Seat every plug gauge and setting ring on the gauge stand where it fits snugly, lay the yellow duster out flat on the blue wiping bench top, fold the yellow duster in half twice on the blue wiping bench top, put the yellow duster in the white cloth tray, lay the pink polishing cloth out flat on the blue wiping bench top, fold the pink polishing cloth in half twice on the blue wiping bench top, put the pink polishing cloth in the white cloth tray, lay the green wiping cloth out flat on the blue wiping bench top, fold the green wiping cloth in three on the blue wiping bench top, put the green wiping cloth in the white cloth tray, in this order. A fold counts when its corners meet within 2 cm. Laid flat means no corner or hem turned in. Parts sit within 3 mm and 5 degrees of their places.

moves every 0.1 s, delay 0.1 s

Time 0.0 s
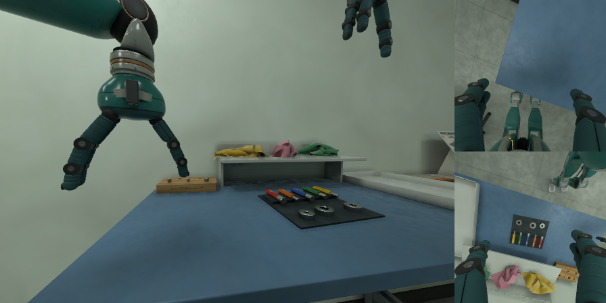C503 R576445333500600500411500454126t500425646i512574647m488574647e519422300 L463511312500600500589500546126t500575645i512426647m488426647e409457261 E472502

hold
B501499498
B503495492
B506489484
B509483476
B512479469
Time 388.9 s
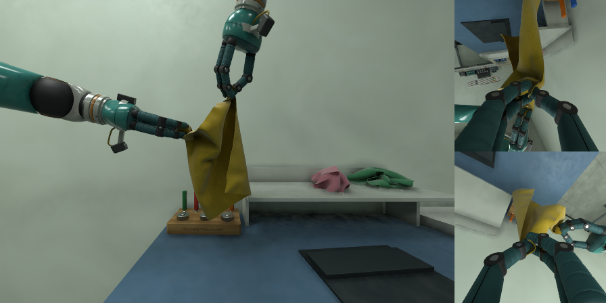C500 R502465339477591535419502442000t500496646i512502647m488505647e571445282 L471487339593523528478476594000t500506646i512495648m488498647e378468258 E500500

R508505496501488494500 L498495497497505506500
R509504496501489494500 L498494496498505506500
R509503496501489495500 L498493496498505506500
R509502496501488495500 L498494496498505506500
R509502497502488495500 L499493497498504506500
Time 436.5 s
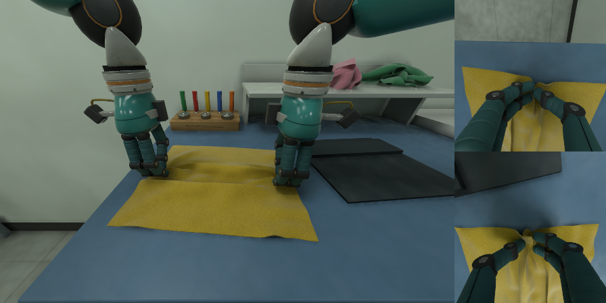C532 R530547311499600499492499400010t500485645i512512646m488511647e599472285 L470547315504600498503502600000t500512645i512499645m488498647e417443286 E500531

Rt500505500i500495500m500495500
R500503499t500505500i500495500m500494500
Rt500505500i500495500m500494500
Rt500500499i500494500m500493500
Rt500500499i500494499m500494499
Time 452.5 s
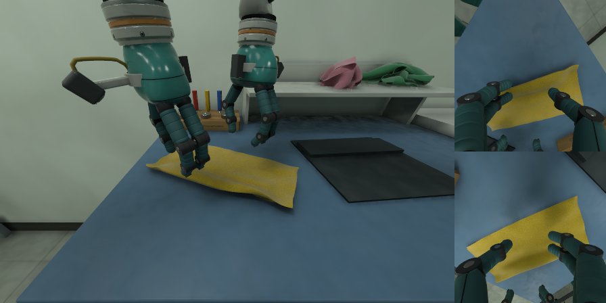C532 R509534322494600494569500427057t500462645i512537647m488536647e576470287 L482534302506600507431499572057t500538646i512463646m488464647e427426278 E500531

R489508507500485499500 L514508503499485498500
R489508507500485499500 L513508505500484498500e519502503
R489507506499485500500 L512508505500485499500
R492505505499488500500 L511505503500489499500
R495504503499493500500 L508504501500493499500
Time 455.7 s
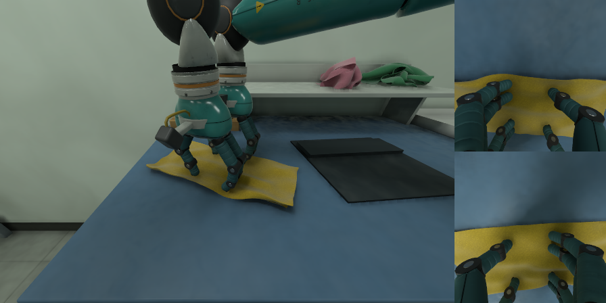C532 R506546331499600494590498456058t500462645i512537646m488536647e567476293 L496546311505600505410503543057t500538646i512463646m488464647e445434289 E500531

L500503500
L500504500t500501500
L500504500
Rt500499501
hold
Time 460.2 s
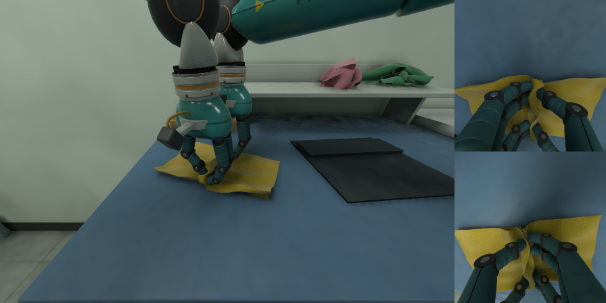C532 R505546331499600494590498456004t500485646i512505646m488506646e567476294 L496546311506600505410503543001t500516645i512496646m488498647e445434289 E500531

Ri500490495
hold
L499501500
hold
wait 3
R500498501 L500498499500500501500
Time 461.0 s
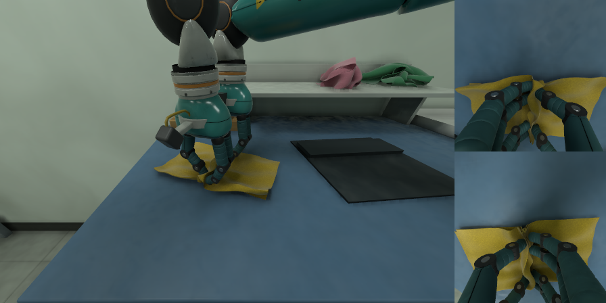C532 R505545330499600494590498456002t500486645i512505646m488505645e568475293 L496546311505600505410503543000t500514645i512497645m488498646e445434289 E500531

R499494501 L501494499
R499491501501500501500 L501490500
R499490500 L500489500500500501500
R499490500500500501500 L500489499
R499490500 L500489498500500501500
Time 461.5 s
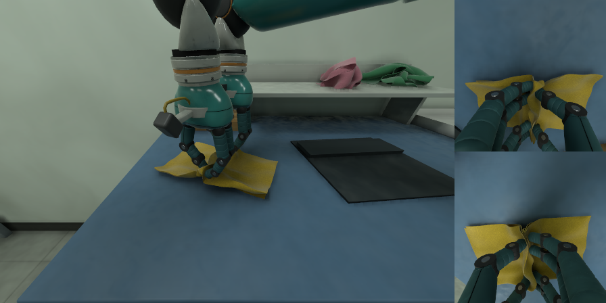C532 R505541331499600495590499456002t500486645i512505646m488505645e568473294 L496542311504600505410501543000t500514645i512498645m488498646e445431287 E500531

R500492500 L500491499
R500493500500500501500 L500493500500500501500
R500496500 L500496500
hold
hold
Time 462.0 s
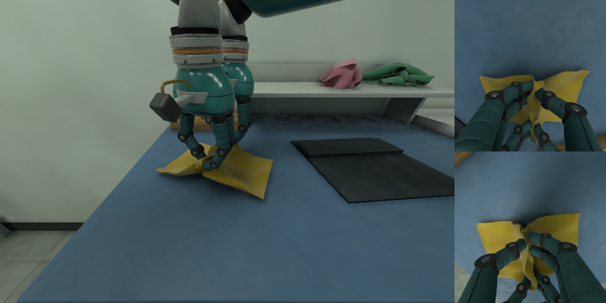C532 R505537330497600495590500456002t500486645i512505646m488505645e569471294 L496538311502600506410500543000t500514645i512498645m488498646e444428286 E500531

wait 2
R501499500 L500498500
R501496500500501500500 L499495500500501500500
R501490500500502500500 L498491500500502500500
R501486499500503500500 L498487500500503501500
R500484500500503501500 L498484501501503501500
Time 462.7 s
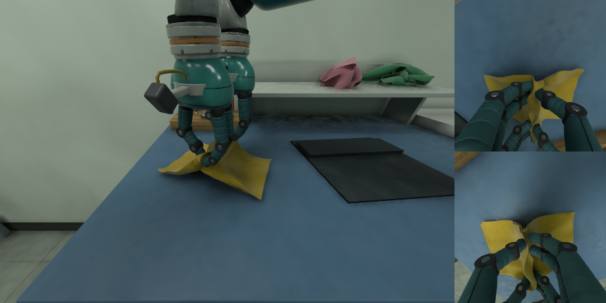C532 R505533330497600495589500454002t500486645i512505646m488505645e570469294 L496534311502600506411499546000t500514645i512498645m488498646e443426285 E500531

R500483500500503501500 L499483501501503501500
R502483500501503500500 L499483501500503501500
R503483500501503500500 L499483500500504501500
R502483500500504501500 L498483501500504501500
R501484500500505501500 L498483502500505501500
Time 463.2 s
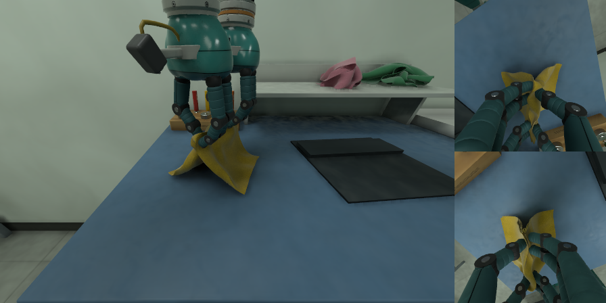C532 R506524330495600496586502449002t500486645i512505646m488505645e572464294 L495524311501600507414497552000t500514645i512498645m488498646e440422282 E500531

R502484501501507501500 L498484503501506501500
R502484502501508501500 L499484504501507501500
R502485502501509501500 L498485506501509501500
R503488502502510501500 L497487508502511501500
R503490502502511502500 L496489509502511501500
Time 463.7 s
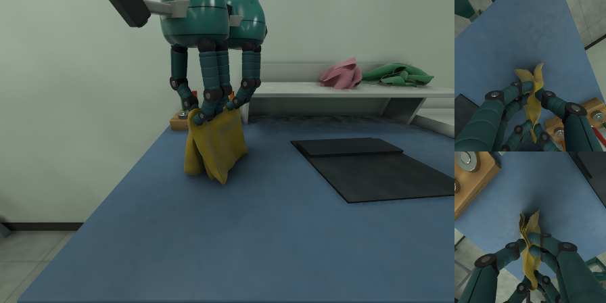C532 R507516331493600500577505436002t500486645i512505646m488505645e575460293 L494516314501600509423495564000t500514645i512498645m488498646e436419280 E500531

R502492502502512502500 L496492510502511502500
R502494503502512501500 L497495510502511502500
R502495503502511501500 L498495511502511501500
R502495503501511501500 L497495512502511501500
R502495503501511501500 L496496511502512502500
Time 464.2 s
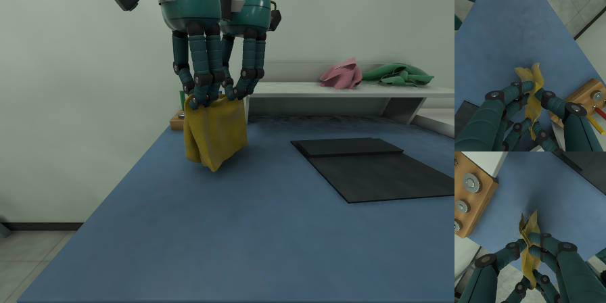C532 R508513333491599505561510421001t500486645i512505646m488504645e578458292 L492513320500599512438490578000t500514645i512498645m488498646e434420281 E500531

R502495503502511502500 L497496510502512502500
R501495503502511502500 L497496510502511501500
R502495503502512501500m500493497 L497496510502511501500
R501496503502511501500 L496496510502511501500
R502496503502511501500 L496496510502511501500
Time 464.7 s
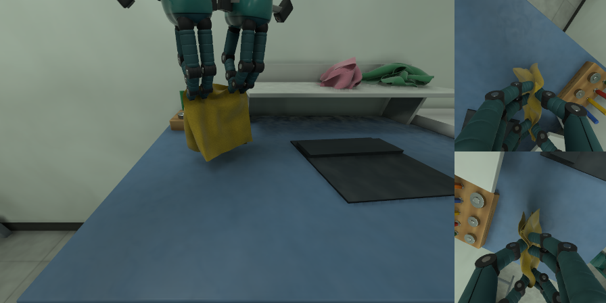C532 R509510334490599511543514411000t500487645i512505645m488503645e580456292 L490510325501599516457486589000t500514645i512498645m488498646e432421281 E500531

R502495503502511501500 L496496509502511502500
R502495503501511501500 L497496509501511502500
R501496503501509501500 L497497509501509501500
R501498502501507501500 L498498507501506501500
R501499501501504501500 L499497504501504500500
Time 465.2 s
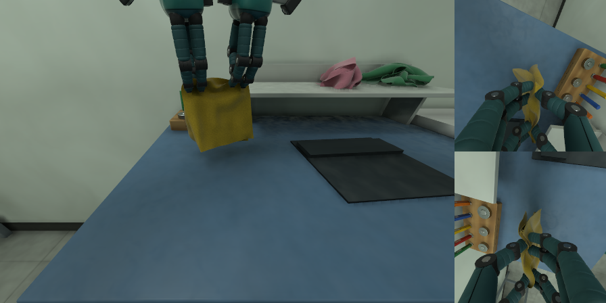C532 R509508336490598515528517405000t500487645i512504645m488503645e581455292 L489509330501598518472483595000t500514645i512498645m488498646e430423282 E500531

R501500500501502500500
hold
hold
hold
hold
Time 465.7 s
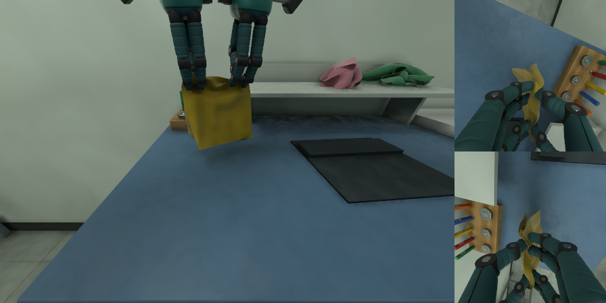C532 R509508336490598516525518405000t500487645i512504645m488503645e581455291 L489508330502598518475483595000t500514645i512498645m488498646e430423282 E500531

hold
hold
hold
R500500502500501500500 L499501503501501501500
R500501504500503500500 L499501506501503501500
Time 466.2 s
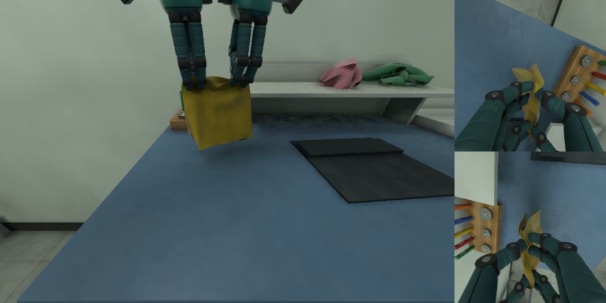C532 R509508336490598516525518405000t500487645i512504645m488503645e581455291 L489508331502598519475482595000t500514645i512498645m488498646e430423282 E500531

R501502506501505500500 L499502510501505500500
R501503508502506500500 L499503513502506500500
R500503510503507501500 L499503515502507500500
R500503510503508501500 L499502516503507500500
R500504510503508500500 L498502516503508500500
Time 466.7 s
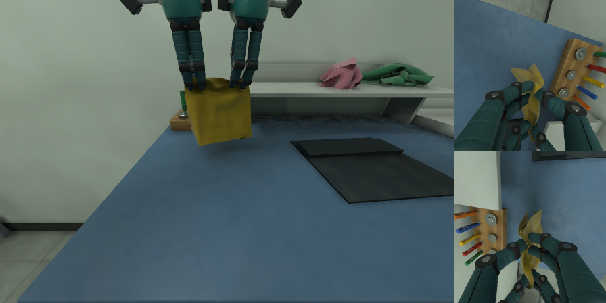C532 R509509340491598520515521403000t500487645i512504645m488503645e580455292 L488509337503598521485479597000t500514645i512498645m488498646e430426283 E500531

R500503510503508500500 L497503515503508500500
R499502510503507500500e495497501 L497504516503507500500
R499502509502507500500 L498504515502506501500
R500502506502506500500 L498503512502505501500
R501501504 L498501508502504500500
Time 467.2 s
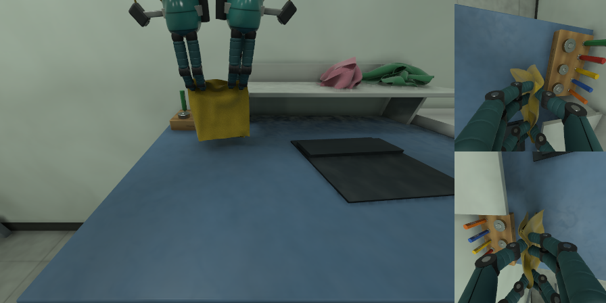C532 R509510345494597525501525403000t500487645i512504645m488503645e577455292 L488511345506597525498475597000t500514645i512498645m488498646e430430285 E500531

hold
R500501500500501500500
hold
R501501500
R501500500
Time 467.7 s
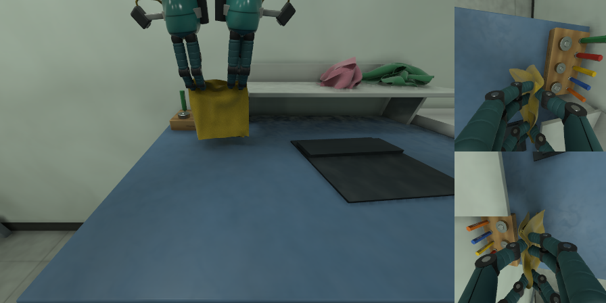C532 R509510346494596526499526404000t500487645i512504645m488503645e577455293 L487511347507596526501474596000t500514645i512498645m488498646e429431286 E500531

hold
hold
hold
hold
R501503499500500500500 L499502499
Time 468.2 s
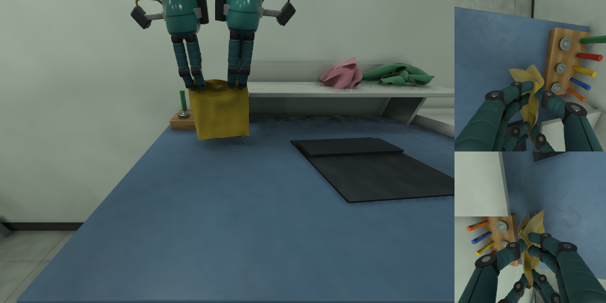C532 R509510346494596526499526404000t500487645i512504645m488503645e577455292 L487511347507596526501474596000t500514645i512498645m488498646e429431286 E500531

R501506498501500500500 L499506498501500500500e501497499
R501511495502500500500 L499510494502500500500
R501514493503500500500 L500512491504499500500
R501514489505500500500 L499512488505499500500
R501512486505500500500 L499511486505500500500
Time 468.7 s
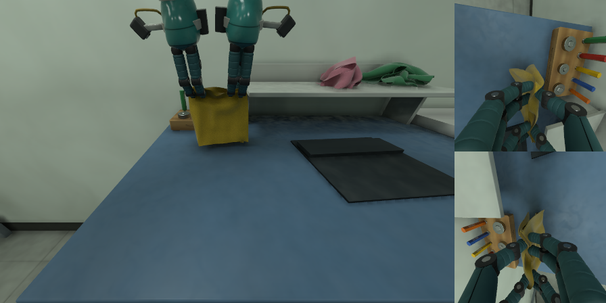C532 R506517339494595530499530405000t500487645i512504645m488503645e575458287 L484517339507595530501469595000t500514645i512498645m488498646e426431280 E500531

R501510484505500500500 L499510484505500500500
R501510483505500500500 L500509483505500500500
R502511483505500500500 L500508483505499500500
R502512484505500500500 L500509484505499500500
R502511485505500499500 L500510485505500500500
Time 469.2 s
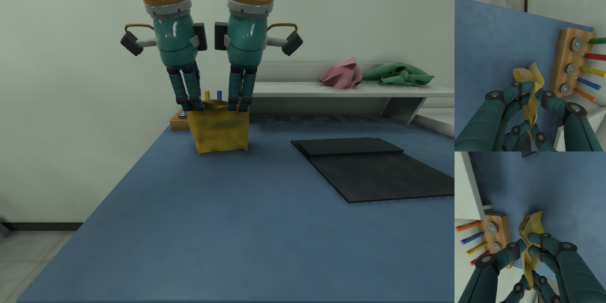C532 R506523330494591541499541409000t500487645i512504645m488503645e581461285 L484523330507591540501460591000t500514645i512498645m488498646e426427278 E500531

R502511485505500499500 L499512486505500500500
R501511486505500500500 L499513486505500500500
R501512487504501500500 L499514485504499500500
R500513487504501500500 L499514484504499500500
R500512487504500500500 L499514485505500500500e504506503
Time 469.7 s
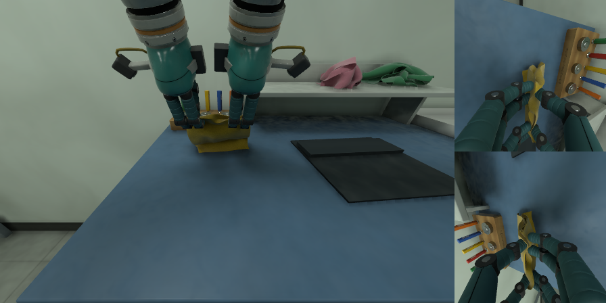C532 R506529323494587549498549413000t500487645i512504645m488503645e582464285 L484529323507587548501452588000t500514645i512498645m488498646e426429279 E500531

R500512486504500500500 L499514485505500500500
R500513486504500499500 L500512485504499500500
R500516486504500499500 L499513485504499500500
R500514486505500500500 L498513486505500500500
R500513485505500500500e497508501 L499512486505500500500
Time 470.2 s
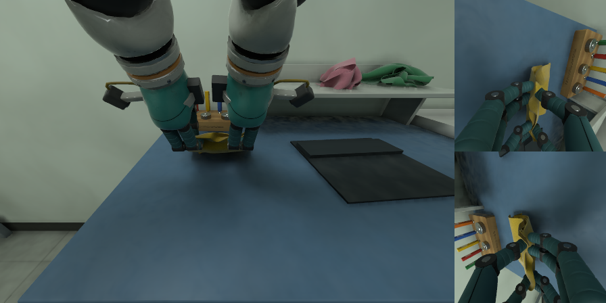C532 R509533322494583555500555416000t500487645i512504645m488503645e585467291 L487534321506583555501445584000t500514645i512498645m488498646e431431286 E500531

R501512485504500500500 L500512486504500500500
R501511486504500500500 L500512485504500500500
R500511485504500500500 L500511485504500500500e507513506
R500511485504500500500 L500511485504500500500
R500510485504501500500 L500510486504500500500
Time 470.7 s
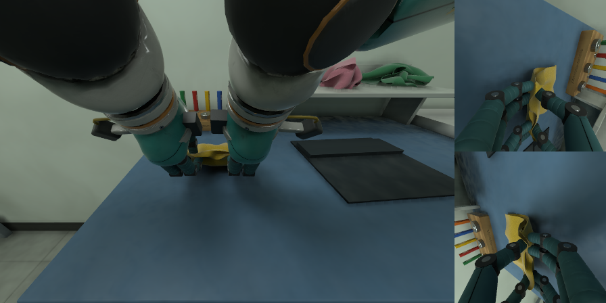C532 R509540313494578562500562422000t500487645i512504645m488503645e583473291 L487540313507578562501438578000t500514645i512498645m488498646e434440290 E500531

R500507489503501500500 L500507489503499500500
R499505493 L500504493
R500503497501500499500 L500502496501500500500
hold
R500500500500500500500
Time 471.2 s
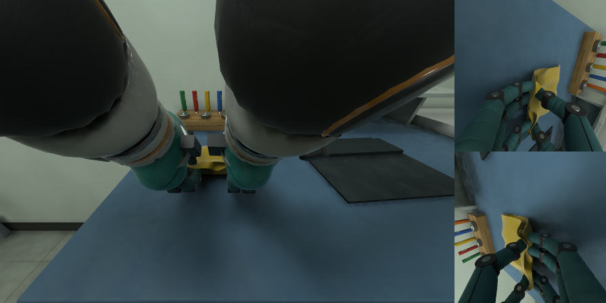C532 R509542310495576565500565424000t500487645i512504645m488503645e581476291 L488542309506576564500435576000t500514645i512498645m488498646e435444291 E500531

R500499500
Lt500487494
Rt500509496i500497498m500499499 Lt500491496i500502498m500505496
Rt500500499i500507501m500509501 Lt500499499i500491501m500493499
Rt500494500i500514501m500515502 Lt500505501i500484502m500484500
Rt500492501i500514502m500515502 Lt500507501i500484502m500484501
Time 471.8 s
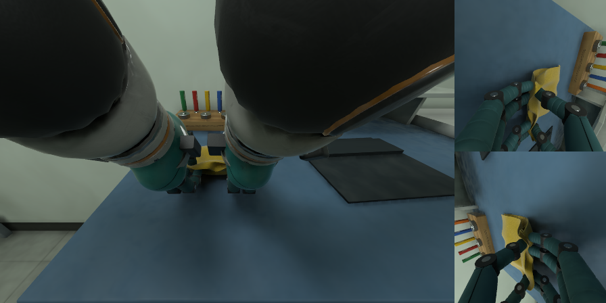C532 R509542310495576564499564424001t500487645i512506645m488505645e581476291 L488542310506576564500435576001t500514644i512496645m488496646e435444291 E500531

Ri500510501
Ri500504500m500504500 Li500495500m500495500
Rt500499500i500501500 Lt500501500i500499500m500499500
L500500500499500500500
R500499497498500500500 L500500497497500500500
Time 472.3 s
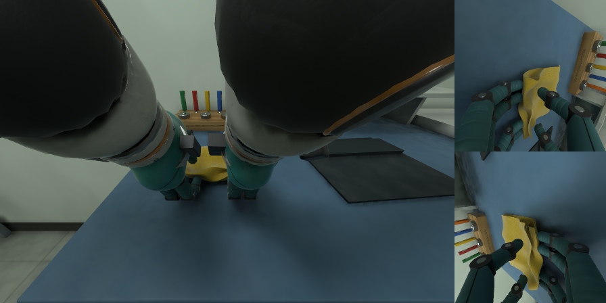C532 R509542310495576564499564424022t500480646i512519647m488519646e581476291 L487542310506576564500435576022t500520645i512481647m488481646e435444291 E500531

R500498494495500500500 L499499494495500500500e498492498
R500498491492500500500 L499498490493500500500
R500498488490500500500e504492500 L499499488490500500500
R500498488488500500500 L499499489488500500500
R501498488487500500500 L498499490487500500500
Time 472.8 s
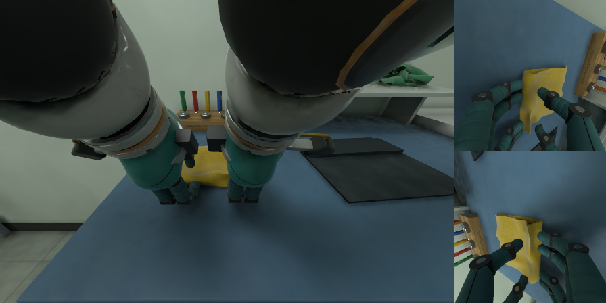C532 R509541306495583556499556417022t500480646i512519647m488519646e582474291 L487542306506583556500444583022t500520645i512481647m488481647e434440290 E500531

R502497492487500500500 L499497492486500500500e495483493
R502493496487500500500 L500492495487500500500
R501490500489500500500 L499489499489500500500
R501488503491500500500 L498489502491500500500
R501487504492500500500 L498487504492500500500
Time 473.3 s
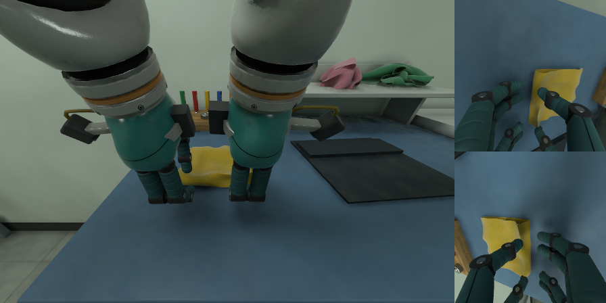C532 R510538302495594534499534406022t500480646i512519647m488519646e586469291 L486539302506594534500466594022t500520645i512481647m488481647e430430285 E500531

R501487504492500500500 L498487503492500500500e498484492
R502487504492500500500e505489499 L498487504492500500500
R503487504492500500500 L498487504492500500500
R502488507492500501500 L498487506492500500500
R502493509492500501500 L498492508492500500500
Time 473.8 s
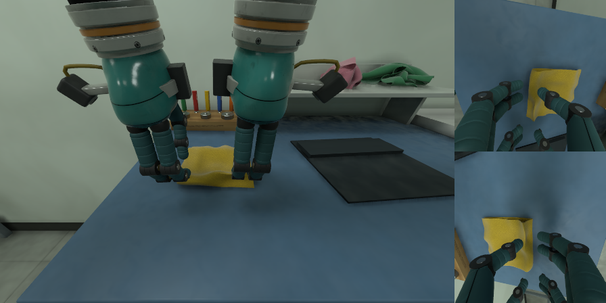C532 R511531303495597522499522402022t500480646i512519647m488519646e588465290 L485532303506597521500478598022t500520645i512481647m488481647e428424282 E500531

R503494511494500500500 L498493511494501500500
R503494512495500500500 L497494513494500500500e495503500
R503494512494500500500 L497494513494500500500
R503494512494500500500 L498495512495500500500
R502496511495500501500 L498497510496500500500
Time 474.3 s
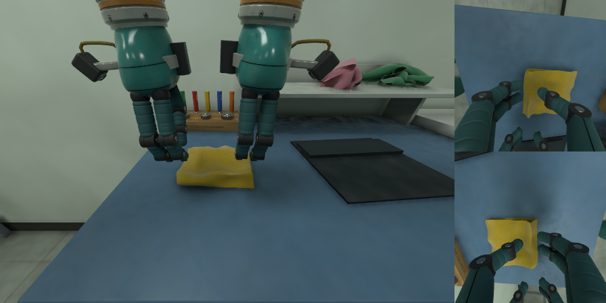C532 R512528309494599508499508400022t500480646i512519647m488519646e589464290 L484528309507599508501492600022t500520645i512481647m488481647e424427282 E500531

R501496509497500501500 L499496509496500499500
R501497505
hold
R500500500500500500500 L500500500
hold
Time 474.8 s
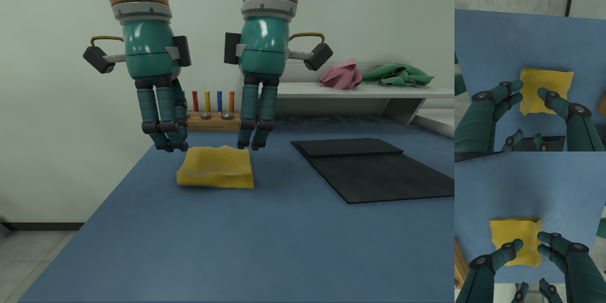C532 R513527312493600504499504400022t500480646i512519647m488519646e589464290 L484527312507600503500497600022t500520645i512481647m488481647e423429282 E500531

hold
R498504499t500492500i500508500m500509500 L501503499t500508500i500491500m500492500
R497507497500500499500t500491500i500509500 L503507498500500501500t500509500m500491500
R497511497 L504510497
R497512497501500499500 L504511497501500501500
